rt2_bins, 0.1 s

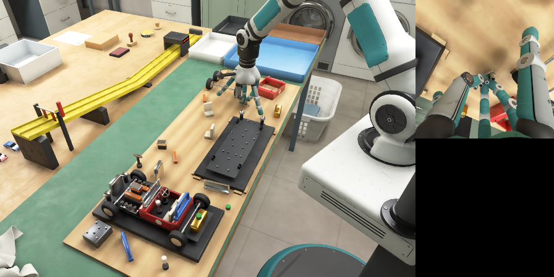R 606 -73 40, 0 0 -100, 14 -99 0, 3, tips 0 -9 147, 98 -32 141, 6 8 147, -6 7 147, -98 -32 141. Base. Camera -86 715 730, 57 -50 -65, -66 -75 0

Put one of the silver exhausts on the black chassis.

0 127 129 138 128 128 131 255 128 128 128 128 128 128 128 128 128 128 128 128 128 128 128 128 128 128
